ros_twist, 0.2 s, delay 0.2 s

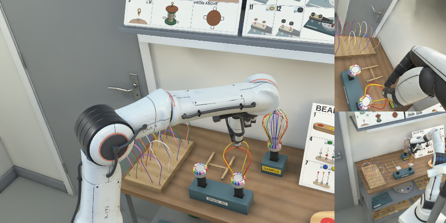R 500 -310 277, 4 2 -100, 93 35 5, 0, tips 21 55 177, 24 75 179, 9 62 100, -14 57 89, -30 56 81. Base. Camera -477 -362 1098, 79 21 -57, 15 -98 -14

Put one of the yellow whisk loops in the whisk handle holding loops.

twist: {linear: {x: 0.001, y: 0.002, z: -0.022}, angular: {x: 0.00, y: 0.00, z: 0.00}}
gripper: {position: 0.000}
thumb: {thumb_x: 0.000, thumb_y: 0.000, thumb_z: 0.000}
index: {index_x: 0.000, index_y: 0.000, index_z: 0.000}
middle: {middle_x: 0.000, middle_y: 0.000, middle_z: 0.000}
ring: {ring_x: 0.000, ring_y: 0.000, ring_z: 0.000}
little: {little_x: 0.000, little_y: 0.000, little_z: 0.000}
cmd_vel: {linear: {x: 0.000, y: 0.000}, angular: {z: 0.00}}
